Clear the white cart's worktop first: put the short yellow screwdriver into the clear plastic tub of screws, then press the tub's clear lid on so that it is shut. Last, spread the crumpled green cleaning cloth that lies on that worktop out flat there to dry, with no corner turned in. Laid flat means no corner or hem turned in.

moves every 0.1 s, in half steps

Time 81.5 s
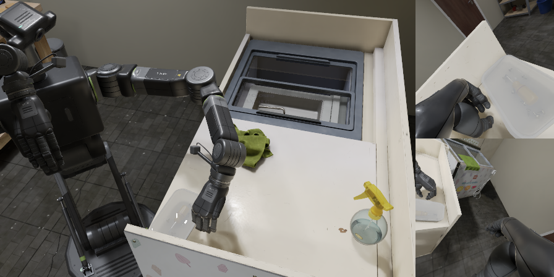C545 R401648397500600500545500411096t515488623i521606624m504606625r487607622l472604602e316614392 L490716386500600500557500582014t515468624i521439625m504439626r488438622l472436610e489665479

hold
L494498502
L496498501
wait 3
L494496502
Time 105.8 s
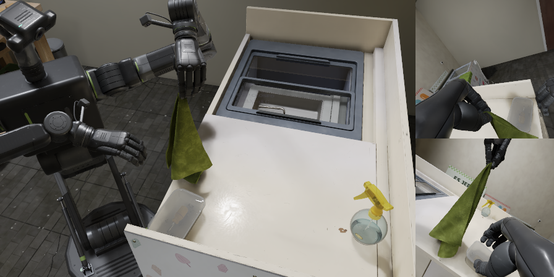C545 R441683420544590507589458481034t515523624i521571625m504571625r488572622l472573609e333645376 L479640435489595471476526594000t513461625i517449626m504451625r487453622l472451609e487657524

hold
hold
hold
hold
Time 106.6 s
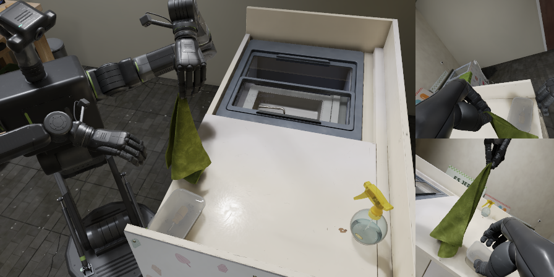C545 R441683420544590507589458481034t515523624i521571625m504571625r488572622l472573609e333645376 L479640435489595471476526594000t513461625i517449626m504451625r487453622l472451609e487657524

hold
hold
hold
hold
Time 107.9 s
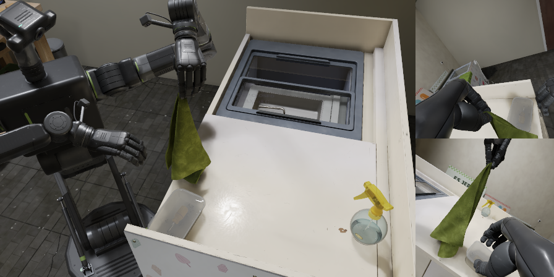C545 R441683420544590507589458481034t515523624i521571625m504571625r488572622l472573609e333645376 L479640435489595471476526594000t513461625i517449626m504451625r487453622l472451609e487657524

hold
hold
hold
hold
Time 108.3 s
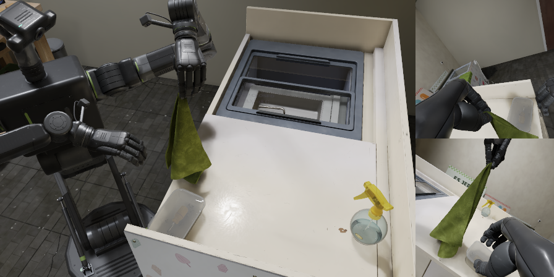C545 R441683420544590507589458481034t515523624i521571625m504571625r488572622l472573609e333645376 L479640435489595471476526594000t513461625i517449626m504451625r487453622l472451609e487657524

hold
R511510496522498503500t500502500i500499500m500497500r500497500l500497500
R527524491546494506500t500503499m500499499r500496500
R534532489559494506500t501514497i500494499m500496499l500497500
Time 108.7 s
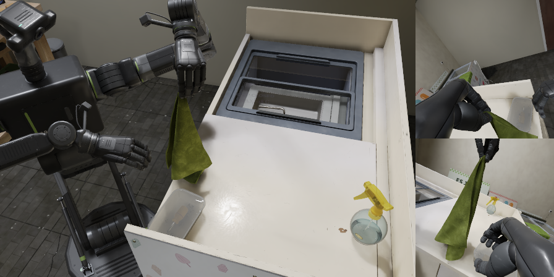C545 R445686420541588526591465476030t515525624i521570625m504569625r488569622l472571609e333649374 L479640435489595471476526594000t513461625i517449626m504451625r487453622l472451609e487657524

R534532489559494506500t500502500i500497500m500498500
R535534491559494508500t500506499i500497500m500498500
R535534493557494506500t499495502i500501501m500500501
R534536493557494506500t500504500i500498500m500499500
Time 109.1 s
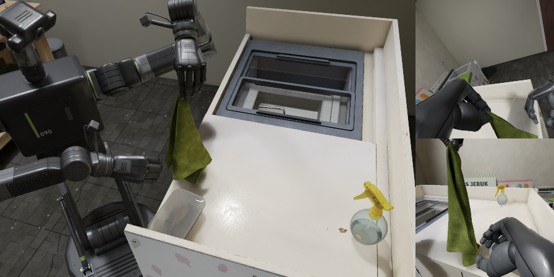C545 R452693420534571561593482469023t515529624i521567625m504568625r488568622l472570609e337662373 L479640435489595471476526594000t513461625i517449626m504451625r487453622l472451609e487657524

R534536493559494506500t500496501i500500501m500500501
R532536494559494506500m500499500
R528532495552494506500i500501500m500501500
R516520499533496504500m500500499
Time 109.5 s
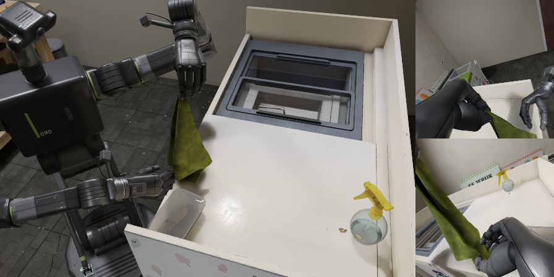C545 R459699419528544586595499469025t515527624i521567626m504567625r488568622l472570609e343687376 L479640435489595471476526594000t513461625i517449626m504451625r487453622l472451609e487657524

L496496501
hold
hold
Rm500500501
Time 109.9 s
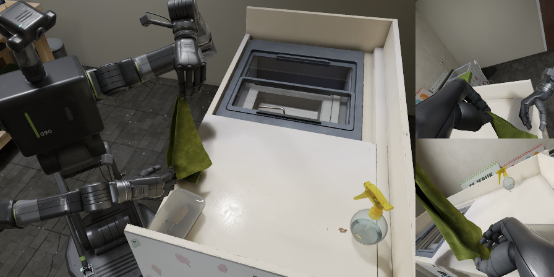C545 R459699420528542586595500469025t515527624i521567625m504567625r488568622l472570609e344690378 L479639435489595471476526594000t513461625i517449626m504451625r487453622l472451609e487657524

hold
hold
R498496501
hold
hold
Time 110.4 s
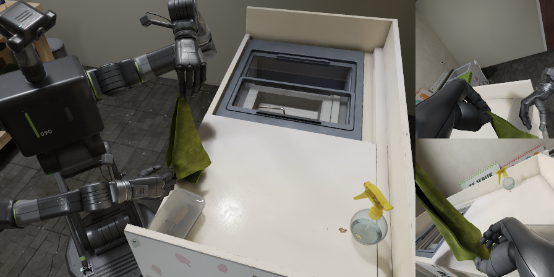C545 R459699420528542586595500469026t515527624i521567625m504567626r488568622l472570609e345689378 L479640435489595471476526594000t513461625i517449626m504451625r487453622l472451609e487657524

hold
hold
hold
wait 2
R501504510
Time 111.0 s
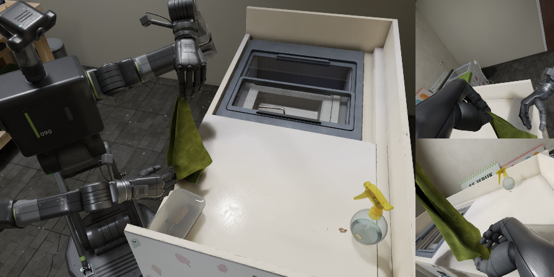C545 R459699420528542586595500469026t515527624i521567625m504567626r488568622l472570609e345689378 L479640435489595471476526594000t513461625i517449626m504451625r487453622l472451609e487657524

R506510519
R509512527
R510512524
R508512525
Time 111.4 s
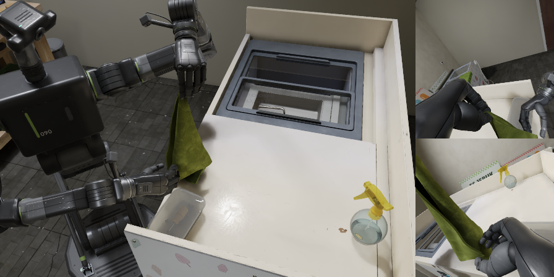C545 R461702424528542586595500470026t515527624i521567625m504567626r488568622l472570609e347690379 L479640435489595471476526594000t513461625i517449626m504451625r487453622l472451609e487657524

R508512523
R505506515
hold
hold
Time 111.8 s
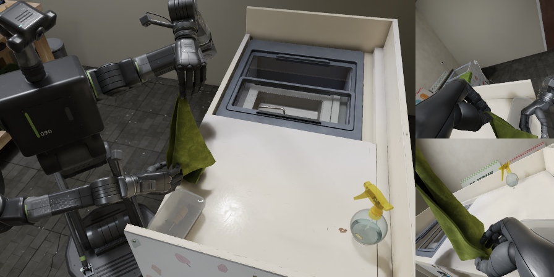C545 R463703427528542586595500469026t515527624i521567625m504567626r488568622l472570609e349691380 L479640435489595471476526594000t513461625i517449626m504451625r487453622l472451609e487657524

hold
hold
hold
hold
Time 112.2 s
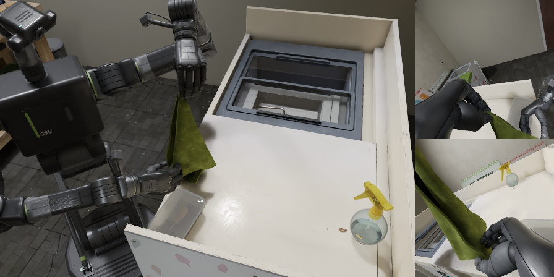C545 R463703427528542586595500469026t515527624i521567625m504567626r488568622l472570609e349691380 L479639435489595471476526594000t513461625i517449626m504451625r487453622l472451609e487657524

hold
hold
hold
hold
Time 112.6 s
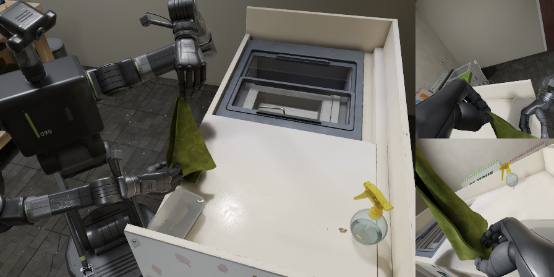C545 R463703427528542586595500469026t515527624i521567625m504567626r488568622l472570609e349691380 L479640435489595471476526594000t513461625i517449626m504451625r487453622l472451609e487657524

hold
hold
hold
hold
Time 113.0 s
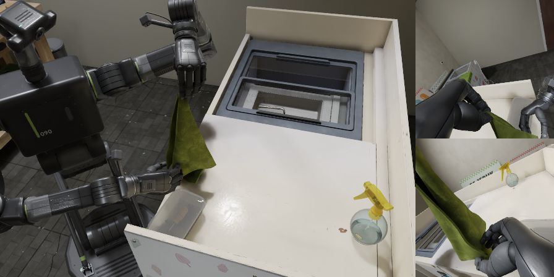C545 R463703427528542586595500469026t515527624i521567625m504567626r488568622l472570609e349691380 L479640435489595471476526594000t513461625i517449626m504451625r487453622l472451609e487657524

hold
hold
hold
hold
Rt500504500i500496500m500495500r500496500l500496500
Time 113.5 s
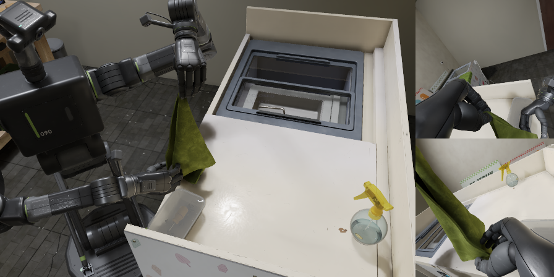C545 R463703427528542586595500469025t515527624i521567625m504567626r488568622l472570609e349691380 L479640435489595471476526594000t513461625i517449626m504451625r487453622l472451609e487657524

Rt500505500i500495500m500494500r500495500l500495500
Rt500505500i500495500m500494499r500495500l500495500
Rt500504500i500495500m500494499r500495500l500495500
Rt500504500i500495500m500495500r500495500l500495500
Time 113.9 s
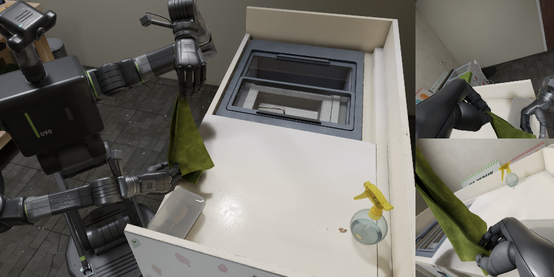C545 R463703427528542586595500469012t515533624i521561625m504559625r488561622l472563609e349691380 L479640435489595471476526594000t513461625i517449626m504451625r487453622l472451609e487657524

Rt500504500i500495500m500495500r500495500l500495500
Rt500504500i500495500m500495500r500495500l500495500
Rt500504500i500495500m500495500r500495500l500495500
Rt500505500i500494500m500495500r500494500l501495500
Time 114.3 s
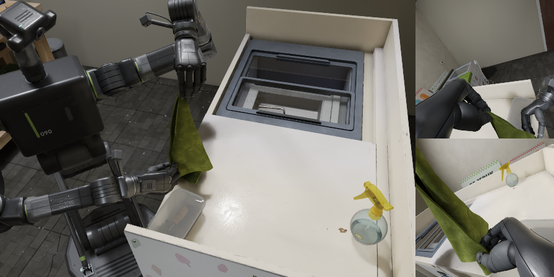C545 R463703427528542586595500469001t515538624i521554626m504553625r488554622l472556609e349691380 L479640435489595471476526594000t513461625i517449626m504451625r487453622l472451609e487657524

Rt500505500i500494500m500495500r500494500l501495500
Rt500505500i500493499m500495500r500494500l500495500
Rt500507499r500495500l500495500
Rt500507499m500498499
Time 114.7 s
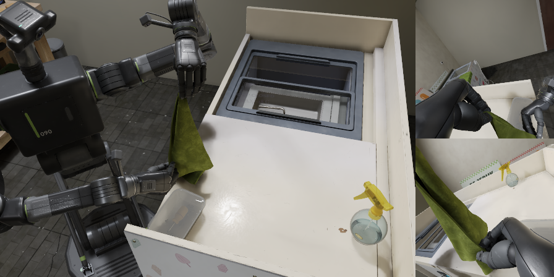C545 R463703427528542586595500469000t515538626i522552626m504549626r487547622l472550609e349691380 L479640435489595471476526594000t513461625i517449626m504451625r487453622l472451609e487657524

Rt501514496i499491497m500496498
Rt502522492i498486495m501494497
Rt502526489i498484493m501492496
hold
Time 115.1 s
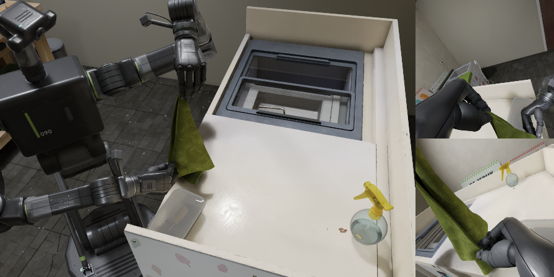C545 R463703427528542586595500469000t516541625i525551626m504549626r487547622l472549609e349691380 L479640435489595471476526594000t513461625i517449626m504451625r487453622l472451609e487657524

Ri496484493
Ri493486494
hold
hold
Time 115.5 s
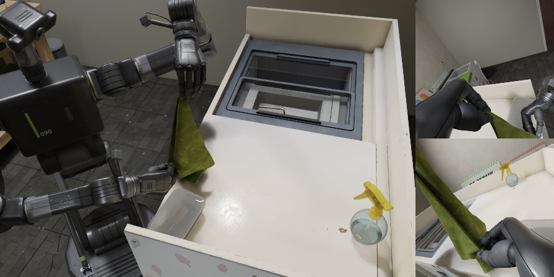C545 R463703427528542586595500469000t516542625i527550626m504548626r487547622l472549609e349691380 L479640435489595471476526594000t513461625i517449626m504451625r487453622l472451609e487657524

hold
hold
hold
hold
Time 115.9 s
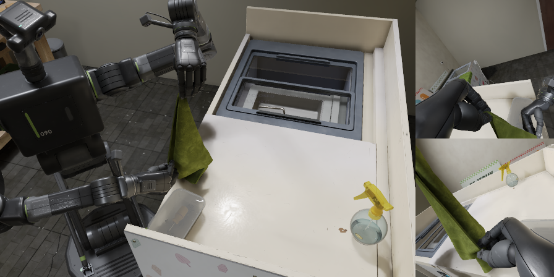C545 R463703427528542586595500469000t515542625i527550626m504548626r487547622l472549609e349691380 L479640435489595471476526594000t513461625i517449626m504451625r487453622l472451609e487657524

hold
hold
hold
hold
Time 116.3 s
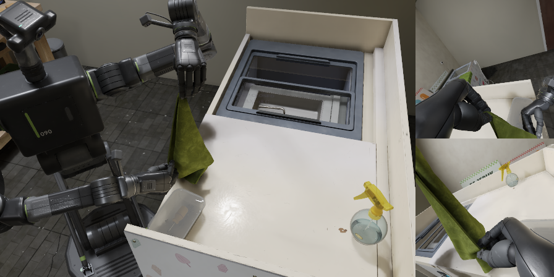C545 R463703427528542586595500469000t515542625i527550626m504548626r487547622l472549609e349691380 L479640435489595471476526594000t513461625i517449626m504451625r487453622l472451609e487657524

hold
hold
hold
hold
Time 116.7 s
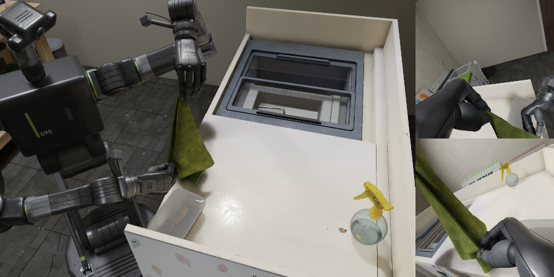C545 R463703427528542586595500469000t515542625i527550626m504548626r487547622l472549609e349691380 L479640435489595471476526594000t513461625i517449626m504451625r487453622l472451609e487657524

hold
hold
R497496503 L501498502
R501482510502504499500 L517500513502500499500
R507464521504508501500 L537502528501498497500
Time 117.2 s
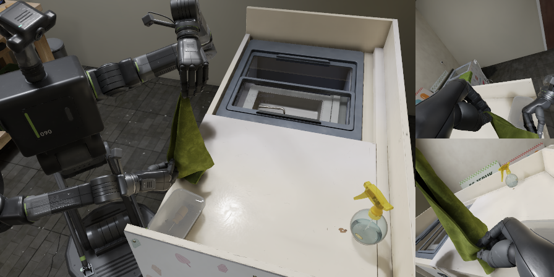C545 R463701428529541586595500468000t515542625i527550626m504548626r487547622l472549609e349690380 L481640437489595472476525594000t513461625i517449626m504451625r487453622l472451609e487657525

R511446534504510501500 L557504540503498495500
R514436542504510501500 L568506547503498495500
R514432544504512501500 L571508550504498494500
R514432542506512500500 L571506550503498495500
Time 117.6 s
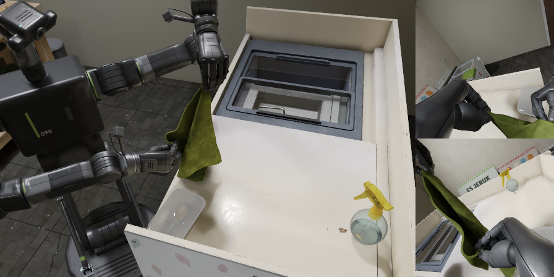C545 R467689436536539585592502460000t515542625i527550626m504548626r487547622l472549609e352675379 L496642446493596474475524594000t513461625i517449626m504451625r487453622l472451609e486661529

R513430540507512502500 L573506548503498495500
R515432539507512502500e522392529 L571506548504498494500
R516432541506512500500e523412532 L573506548504498492500
R514434544507512502500e524454528 L571506548504498492500
